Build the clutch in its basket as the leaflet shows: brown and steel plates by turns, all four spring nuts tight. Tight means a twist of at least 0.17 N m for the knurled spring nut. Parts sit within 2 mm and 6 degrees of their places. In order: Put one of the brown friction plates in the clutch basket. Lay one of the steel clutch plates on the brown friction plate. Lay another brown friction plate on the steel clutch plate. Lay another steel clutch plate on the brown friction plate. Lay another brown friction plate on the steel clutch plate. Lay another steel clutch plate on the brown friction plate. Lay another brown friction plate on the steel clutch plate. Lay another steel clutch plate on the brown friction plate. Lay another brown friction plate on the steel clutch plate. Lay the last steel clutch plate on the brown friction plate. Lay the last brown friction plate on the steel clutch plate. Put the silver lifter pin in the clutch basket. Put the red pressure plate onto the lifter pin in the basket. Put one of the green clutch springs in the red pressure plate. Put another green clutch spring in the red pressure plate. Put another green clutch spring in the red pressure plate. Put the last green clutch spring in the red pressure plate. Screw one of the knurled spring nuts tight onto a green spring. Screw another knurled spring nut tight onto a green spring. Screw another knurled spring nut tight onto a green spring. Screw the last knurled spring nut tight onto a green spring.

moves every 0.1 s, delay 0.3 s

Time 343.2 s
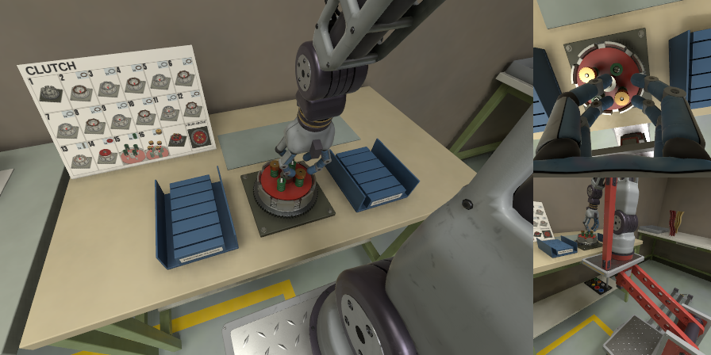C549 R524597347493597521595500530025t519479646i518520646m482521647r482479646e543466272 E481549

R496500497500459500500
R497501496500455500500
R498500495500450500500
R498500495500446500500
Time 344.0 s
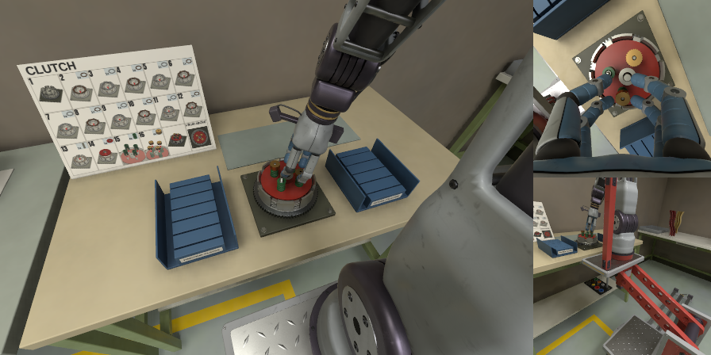C549 R521597343478598500498500600025t519479646i518520646m482521647r482480646e543467279 E481549

R504500495499437500500
R505500496499436500500
R507500497500436500500
R508500498500437500500
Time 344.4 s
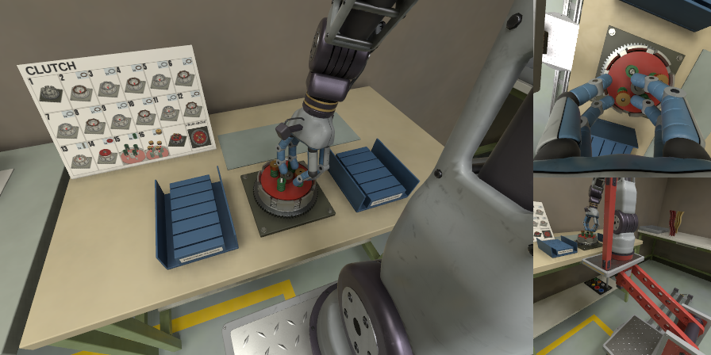C549 R522597340484598485429499570025t519479646i518520646m482521647r482480646e542468284 E481549

R507500501500438500500
R506501503500437500500
R507500503500437500500
R506500504500437499500
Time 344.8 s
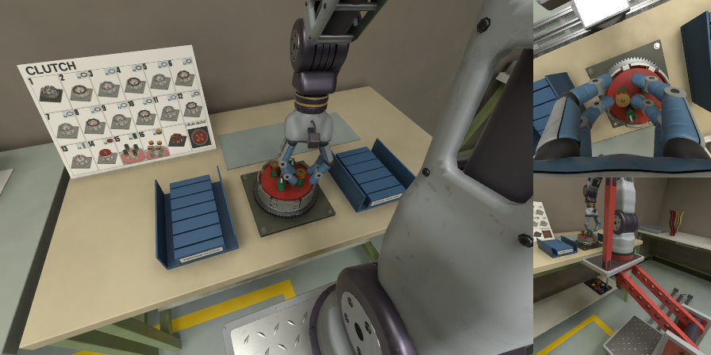C549 R526597339504597478402499479025t519479646i518520646m482521647r482480646e539469289 E481549

R504500506500437500500
R502501507500437500500
R502502506500437500500
R501503506501442500500t500503500i500497500m500497500r500503500
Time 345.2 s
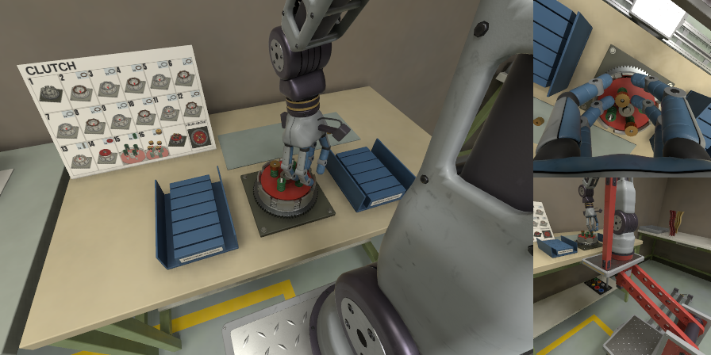C549 R529597342520597489454499411025t519479646i518520646m482521647r482480646e538468286 E481549

R500503505501451500500t500505500i500495500m500495500r500505500
R499502503500465500500m500495500r500500501
R499501501500482500500t500505500i500495500m500495500r500499500
Rt500505500i500495500m500500499
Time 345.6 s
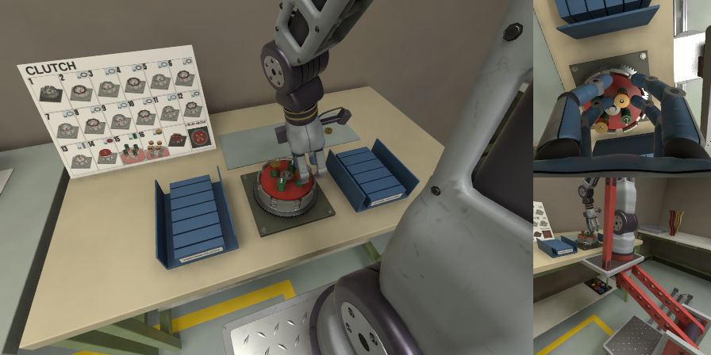C549 R529598345521597507532500405021t519481646i518518646m482519647r482480647e539467281 E481549

Rt500505500i500495500
Rt500505500i500495500
Rt500505500i500495500
Rt500505500i500495500m500501500
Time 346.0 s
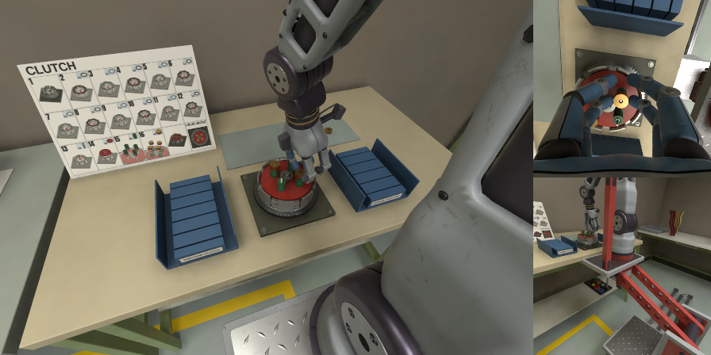C549 R529599345520597510547500412009t519488646i518513647m482517646r482479647e539467280 E481549

Rt500505500i500495500
Rt500500499i500499499m500499500r500503499
R500500500500502500500t500508495i500486493m500486495r500517494
R501500499500513500500t500521487i500470480m500468484r500534483
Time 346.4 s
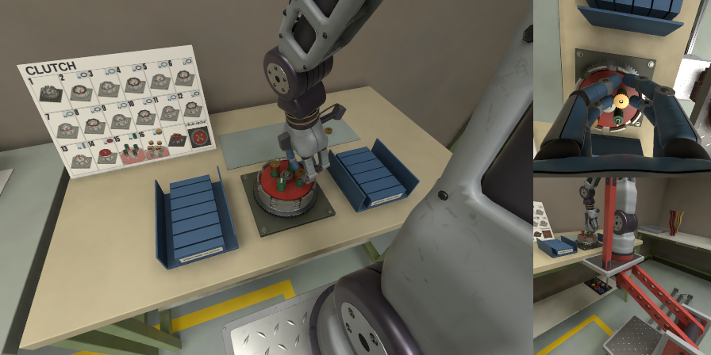C549 R529599345520597510547500411000t519493647i518508647m482518646r482479647e539467280 E481549

R501500497500528500500t500531478i500458465m500455469r500547468
R501500495500544500500t500531477i500458463m500455467r500548466
R501500494500556500500i500458464r500547467
R499500493500562500500m500456468
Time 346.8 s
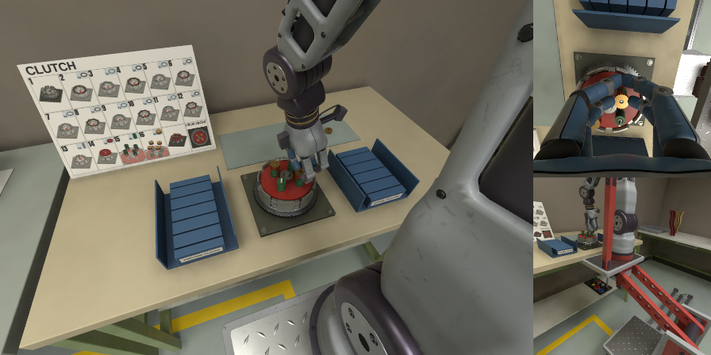C549 R529599344521597507530500405000t519495645i518505645m482515645r482482646e539467281 E481549

R498500493499563500500t499529479
R497500494499563500500
R495500496500563500500
R495500497500564500500m500455468r500546468
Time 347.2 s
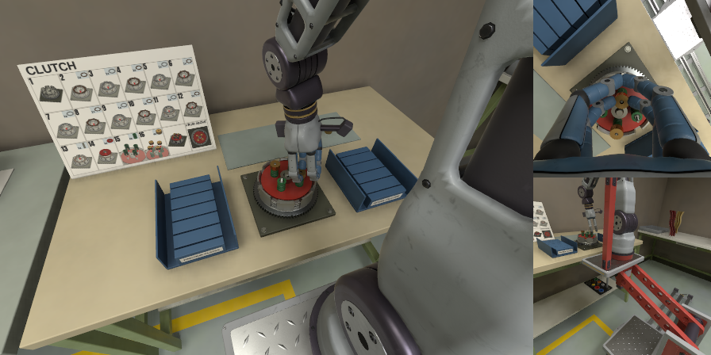C549 R529599341519597489451500413000t519496644i518505645m482515645r482483646e537468287 E481549

R495499498500564500500t500529479
R494499500500563500500
R493499501500563500500
R494499503500564500500
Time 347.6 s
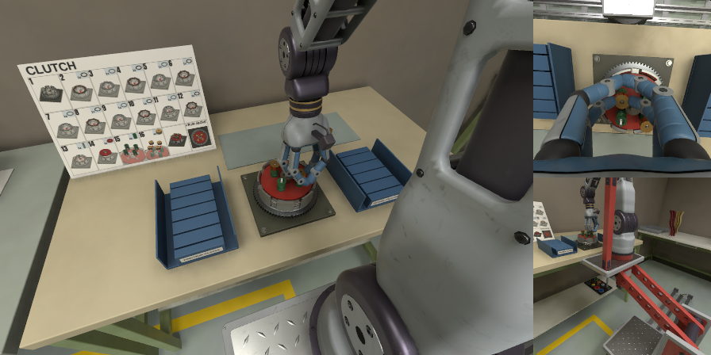C549 R526599339504597478402500482000t518496644i518505645m482516645r482484645e539469290 E481549

R495499504500564500500
R497499505500563500500
R498499506501563500500
R499499506501564500500
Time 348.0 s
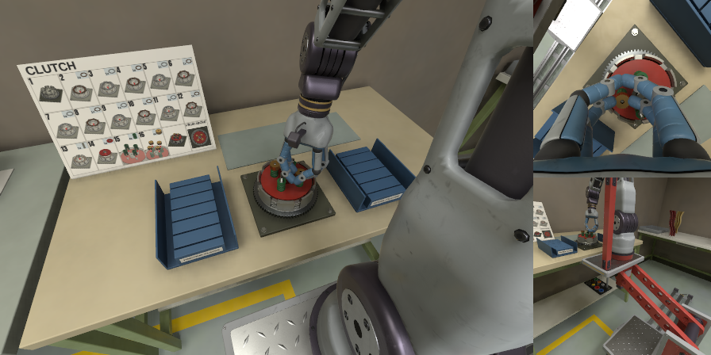C549 R522599340486597482424500564000t518496644i518505645m482516645r482483645e541468288 E481549

R501499506500564500500
R502499506500560500500
R503499505500556499500
R504500504500551499500
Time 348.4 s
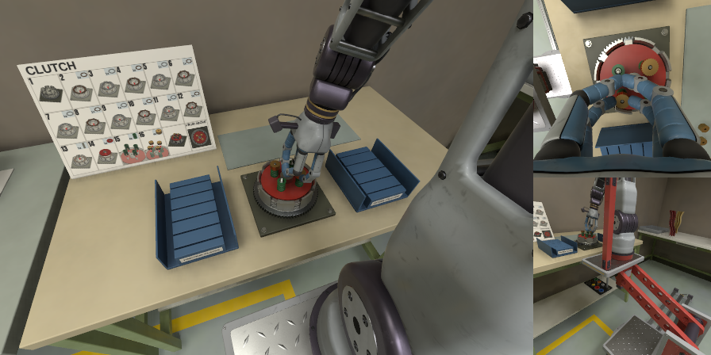C549 R521599343477597500501500600000t518496644i518505645m482516645r482484645e543467281 E481549

R505499502500546500500
R505499502501542500500
R505499501500540499500
R505499500500539499500
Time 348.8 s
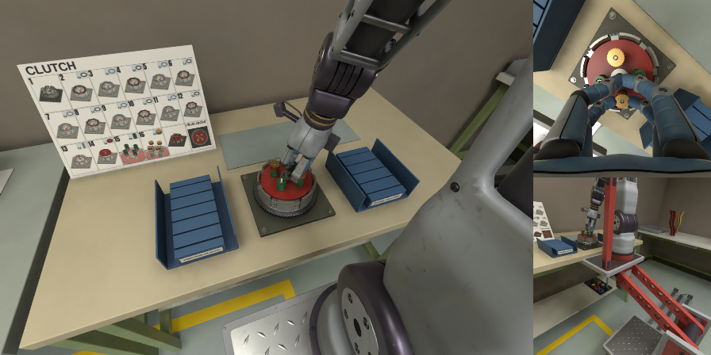C549 R522599346483597515567500575000t518496644i518505645m482516645r482483646e543466276 E481549

R505499500500538500500
R505499499500537500500
R505500499500537499500
R505499498500538499500
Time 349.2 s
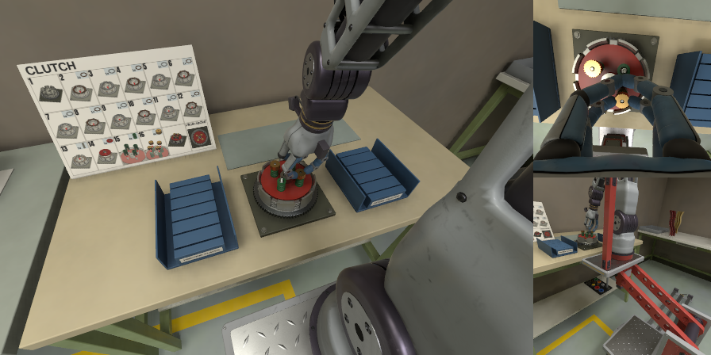C549 R524599347493597522596500529000t518496644i518505645m482516645r482483646e543466274 E481549

R505499498500538500500
R505500498500538500500t500524483i500464472m500460474r500540474
R505500497499537500500t500506495i500485490m500478490r500522490
R502499498499517499500t500488502i500509501m500499500r500502500
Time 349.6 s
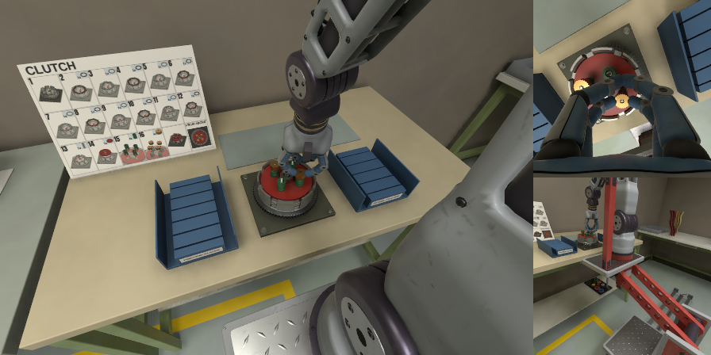C549 R526599347505597522597500477000t518496644i518505645m482516645r482483646e542466275 E481549

R499498500500488499500t500484502i500516502m500505501r500497501
R497497500500468500500m500506501r500497501
R496497500500461500500m500505501
R496498500500460500500m500502501
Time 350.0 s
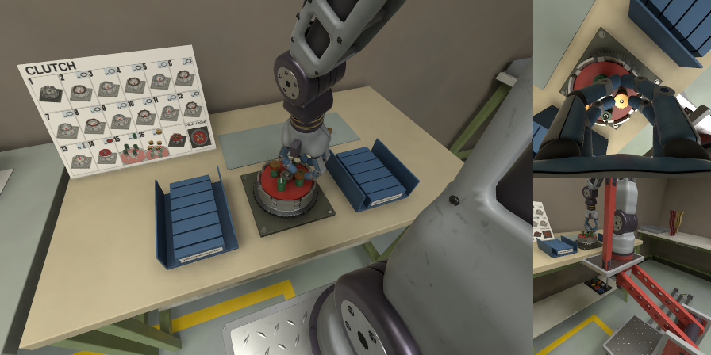C549 R527599347510597520590500455007t518487645i518510645m482518646r482481647e541466276 E481549

R496498501500460500500m500501500
R496499500500461500500m500499499
R495499499500461500500r500501499
R496500499500461500500m500499500
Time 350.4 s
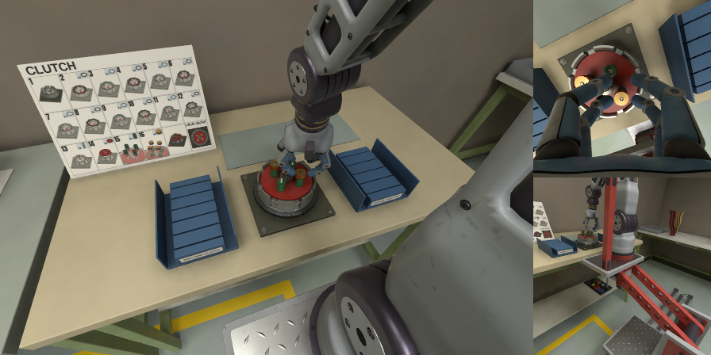C549 R525598347499598522600500508025t518479646i518520646m482522647r482478647e543466273 E481549

R496500498500460500500
R497500497500460500500
R497500497500458501500
R497500496500454501500
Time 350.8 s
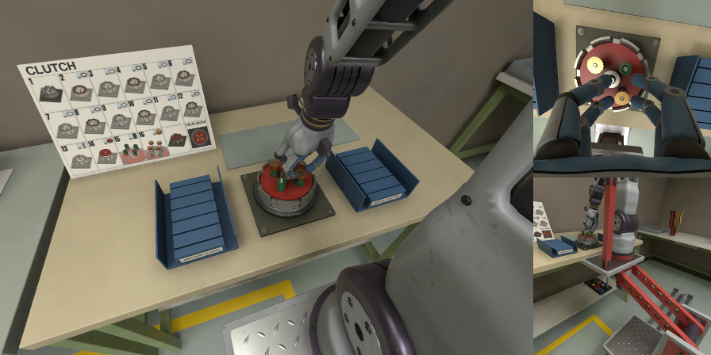C549 R523598346488598518581500558025t518479646i518520646m482521647r482480646e543466273 E481549

R497500495500449500500
R498500494500444500500
R500501494500440500500
R501500493500438500500
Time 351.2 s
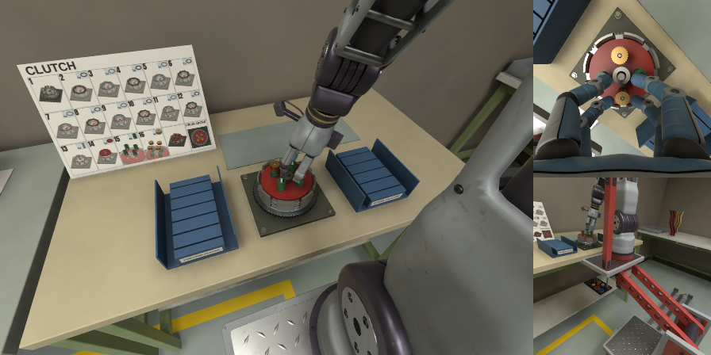C549 R522597345479597509540500592025t518479646i518520646m482521647r482480646e544466276 E481549

R502500493500437500500
R504500495500437500500
R505500496500437500500
R506500496500437500500
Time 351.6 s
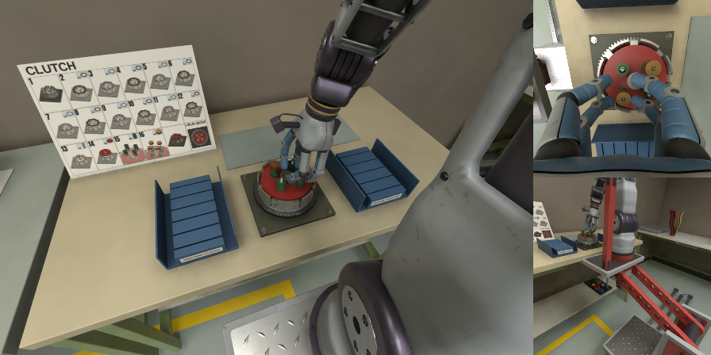C549 R522597341480597489450500586025t518479646i518520646m482521647r482480646e543467284 E481549

R507499497500437500500
R507499499500437500500
R507500501500437499500
R506501503500437499500
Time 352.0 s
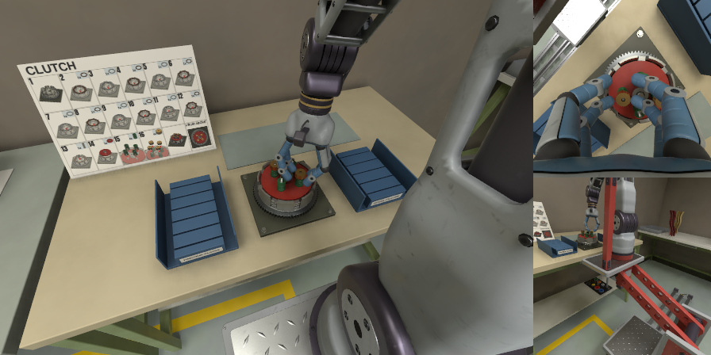C549 R525597339496597478401499516025t518479646i518520646m482521647r482480646e540468288 E481549

R506501504500437500500
R505500505500437500500
R504500506500437500500
R502501507500437500500
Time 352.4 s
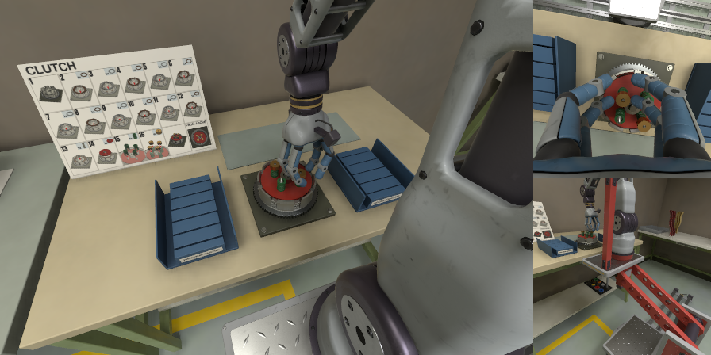C549 R528597340513597481418500443025t518479646i518520646m482521647r482480646e539469289 E481549

R501502507500437500500m500499500
R499503506501444500500t500503500i500496500m500495500r500503500
R498503504501454500500t500504500i500495500r500504500
R499502502500471500500m500495500
